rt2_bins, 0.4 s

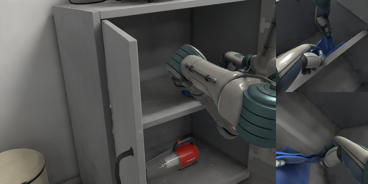R 576 -317 106, 66 -8 -75, 74 -10 67, 1, tips 14 36 123, 21 52 120, 4 51 125, -12 48 120, -28 50 106. L 535 -203 -11, 73 -39 -56, -49 26 -83, 0, tips 33 -78 95, 29 -111 115, 5 -29 74, -8 -26 68, -19 -29 64. Camera -177 673 492, 76 -54 -36, -60 -80 -7

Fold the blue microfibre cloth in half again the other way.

0 118 130 116 128 128 128 255 128 128 128 128 128 128 128 128 128 128 128 128 128 128 128 126 132 124 128 128 128 255 128 128 128 128 128 128 128 128 128 128 128 128 128 128 128
